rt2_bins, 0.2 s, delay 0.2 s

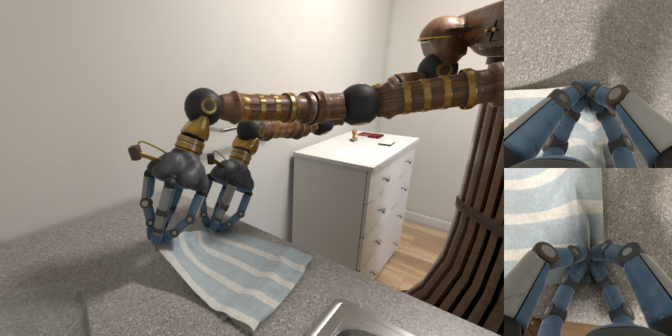R 890 151 934, 38 48 -79, 20 -88 -44, 12, tips 0 -16 179, 16 0 179, 0 16 179, -16 0 179. L 994 298 1001, 36 34 -87, 93 -9 35, 1, tips 0 7 181, 9 -3 183, 0 -14 178, -13 1 178. Camera 816 843 1318, -4 -95 -32, -100 5 -2

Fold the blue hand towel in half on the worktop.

0 128 128 128 128 128 128 255 128 129 128 126 128 128 128 126 128 130 128 128 128 128 128 128 128 128 255 128 128 128 128 128 128 128 128 128 128 128 128
